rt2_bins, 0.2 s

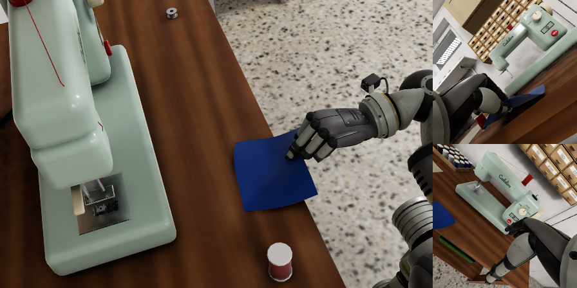R 448 -396 1103, 0 0 -100, 100 0 0, 81, tips 13 -10 103, 18 89 104, 3 90 105, -11 90 102, -24 88 86. L 473 -166 913, 73 4 -68, -68 -3 -73, 0, tips 11 -32 106, 14 -41 105, 5 -37 54, -8 -35 48, -18 -35 44. Camera 640 264 1520, -9 -63 -77, -95 28 -12

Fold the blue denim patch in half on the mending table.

0 128 128 128 128 128 128 0 128 128 128 128 128 128 128 128 128 128 128 128 128 128 128 132 128 135 125 157 128 255 128 128 128 128 128 128 128 128 128 128 128 128 128 128 128
